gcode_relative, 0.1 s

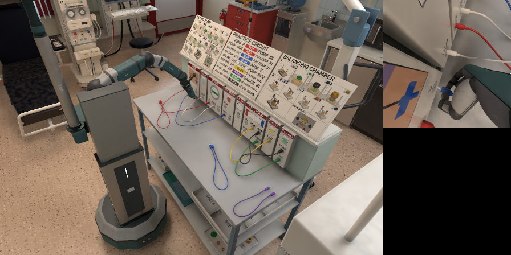R 212 -720 909, 61 -52 -60, -69 4 -73, 2, tips 19 34 106, 18 57 107, 7 46 62. Base. Camera -1230 199 1978, 65 -41 -64, -53 -85 0

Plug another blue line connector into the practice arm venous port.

G91 G1 X0.5 Y-2.3 Z0.1 A0.0 B0.0 C0.0 S0.0
